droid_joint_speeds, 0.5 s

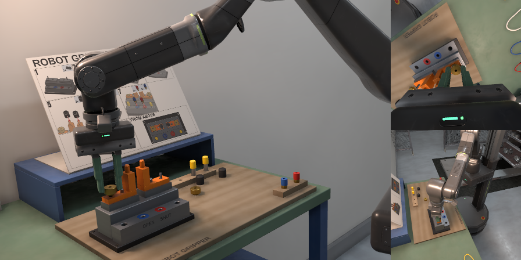R joints -40 57 51 0 72 77, 610 377 987, 0 0 -100, 60 80 0, 24. Torso joints 515. Base. Camera -28 998 1308, 55 -80 -25, -83 -55 -6

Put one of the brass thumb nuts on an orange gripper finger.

[0.00, 0.00, 0.00, 0.00, 0.01, 1.96, 1.00, 0.000, 0.000, 0.000, 0.000]
